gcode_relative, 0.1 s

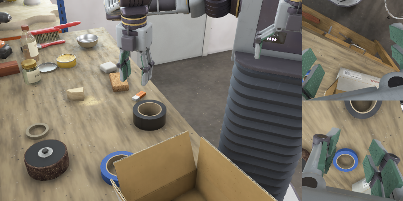R 453 -397 229, -2 1 -100, 0 100 1, 52. L 352 -26 299, 0 0 -100, 0 100 0, 112. Camera 1133 -98 645, -77 -29 -56, -36 93 1

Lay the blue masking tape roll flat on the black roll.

T1 G91 G1 X16.9 Y-3.0 Z-13.9
T2 G91 G1 X-0.1 Y0.0 Z0.0
